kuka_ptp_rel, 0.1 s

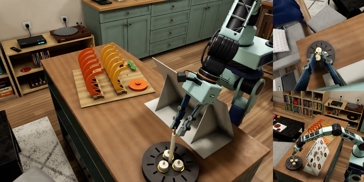R joints -30 51 -7 70 -12 39 43, 701 263 209, 41 -4 -91, -13 -99 -1, 25. Torso joints 458. Base. Camera 1102 606 716, -45 -68 -58, -83 55 0

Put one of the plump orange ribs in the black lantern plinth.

PTP_REL {A1 2.32, A2 -2.16, A3 1.98, A4 2.89, A5 0.35, A6 -0.89, A7 -4.07}
